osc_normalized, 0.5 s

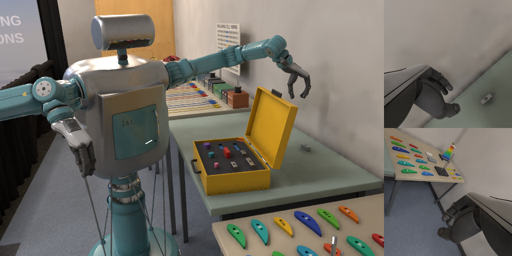R 425 -337 982, 0 0 -100, 100 -1 0, 16, tips 15 31 125, 22 62 126, 4 62 125. L 529 540 1026, 0 -1 -100, -52 -86 2, 32, tips 15 -23 124, 21 -70 126, 4 -70 125. Base. Camera 1186 -640 1347, -70 63 -33, 68 73 -5

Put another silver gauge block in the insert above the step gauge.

[0.000, 0.000, 0.000, 0.000, 0.000, 0.000, 0.67, 0.000, 0.000, 0.000, 0.000, 0.000, 0.000, 0.000, 0.000, 0.000, 0.253, -0.020, -0.646, 0.001, 0.015, 0.033, 0.32, 0.000, 0.000, 0.000, 0.000, 0.000, 0.000, 0.000, 0.000, 0.000, 0.000, 0.000, 0.000]
